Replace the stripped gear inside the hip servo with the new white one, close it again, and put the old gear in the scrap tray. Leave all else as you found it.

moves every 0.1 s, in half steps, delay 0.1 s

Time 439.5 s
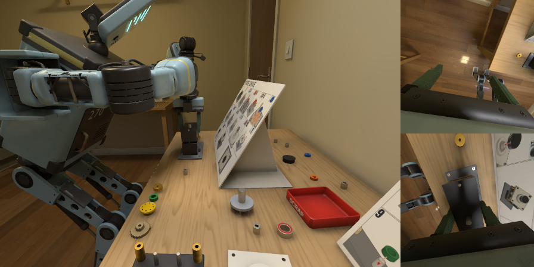C518 R493557424500600500600500494056e467508352 L490517530500600500494500400110e439495579

R500506500
R500506500
R500504500
R500504500
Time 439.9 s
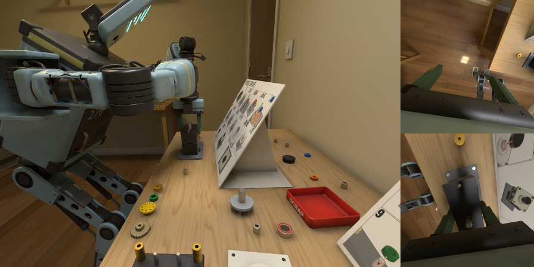C518 R493558424500600500600500494056e467509352 L490517530500600500494500400110e439495579

R500506500
hold
hold
R500500500
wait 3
R500500500500500500515
hold
hold
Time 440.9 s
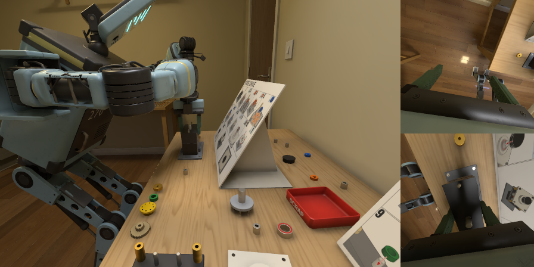C518 R493558424500600500600500494062e467509352 L490517530500600500494500400110e439495579

hold
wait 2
R500488500 Le506508497
R500472500
R500454502
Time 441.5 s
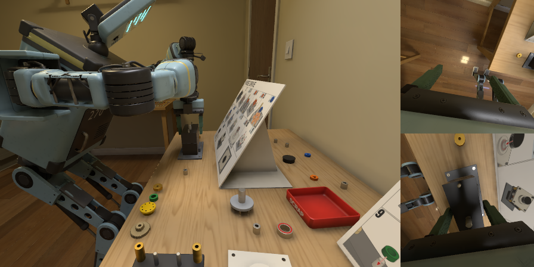C518 R493557424500600500600500494071e467509352 L490517530500600500494500400110e439495579

R501444508
R504456532
R508474562
R511490581
